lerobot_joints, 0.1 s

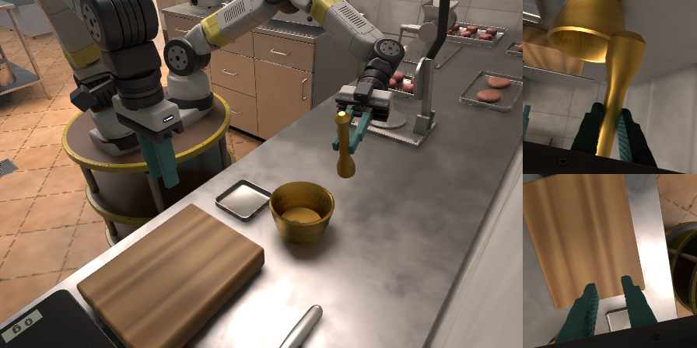R joints 23 19 12 86 -14 73 -97, 581 -320 212, 0 0 -100, -100 0 0, 31. L joints 18 51 24 69 47 62 69, 770 -13 186, 16 -92 -36, 99 15 5, 21. Camera 1033 -568 578, -53 59 -61, 77 64 -4
{"right_j1.pos": 22.5, "right_j2.pos": 19.3, "right_j3.pos": 12.1, "right_j4.pos": 86.4, "right_j5.pos": -13.5, "right_j6.pos": 73.1, "right_j7.pos": -97.3, "right_grip.pos": 28, "left_j1.pos": 18.0, "left_j2.pos": 51.1, "left_j3.pos": 24.4, "left_j4.pos": 69.2, "left_j5.pos": 47.1, "left_j6.pos": 62.4, "left_j7.pos": 69.3, "left_grip.pos": 19}

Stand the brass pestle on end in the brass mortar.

{"right_j1.pos": 22.5, "right_j2.pos": 19.3, "right_j3.pos": 12.1, "right_j4.pos": 86.4, "right_j5.pos": -13.5, "right_j6.pos": 73.0, "right_j7.pos": -97.2, "right_grip.pos": 28, "left_j1.pos": 20.2, "left_j2.pos": 51.9, "left_j3.pos": 28.2, "left_j4.pos": 73.6, "left_j5.pos": 51.7, "left_j6.pos": 61.0, "left_j7.pos": 64.8, "left_grip.pos": 0}
